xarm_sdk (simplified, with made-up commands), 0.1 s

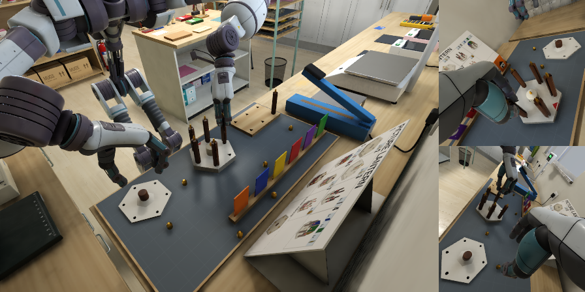R 742 -326 214, 0 0 -100, 17 99 0, 62, tips 21 17 153, 30 99 155, 5 99 155. L 662 20 139, 0 -3 -100, -77 64 -2, 8, tips 22 -42 153, 30 -70 154, 5 -70 154. Base. Camera 1161 -437 610, -57 49 -66, 70 71 -7
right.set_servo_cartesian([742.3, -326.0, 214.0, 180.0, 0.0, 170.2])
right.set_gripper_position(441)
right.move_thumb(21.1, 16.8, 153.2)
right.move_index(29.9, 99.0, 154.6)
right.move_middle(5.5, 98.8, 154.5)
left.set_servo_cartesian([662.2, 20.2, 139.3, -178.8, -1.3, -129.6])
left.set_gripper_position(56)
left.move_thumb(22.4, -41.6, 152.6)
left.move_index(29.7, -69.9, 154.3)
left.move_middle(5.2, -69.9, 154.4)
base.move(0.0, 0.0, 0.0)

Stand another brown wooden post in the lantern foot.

right.set_servo_cartesian([742.2, -326.0, 214.1, 180.0, 0.0, 170.2])
right.set_gripper_position(443)
right.move_thumb(21.1, 16.5, 153.2)
right.move_index(29.9, 98.4, 154.6)
left.set_servo_cartesian([662.8, 21.2, 137.7, -178.8, -1.3, -128.2])
left.set_gripper_position(0)
left.move_thumb(21.6, -58.9, 146.7)
left.move_index(29.0, -58.6, 150.1)
left.move_middle(6.3, -61.3, 150.3)
base.move(-0.1, -0.1, 0.0)
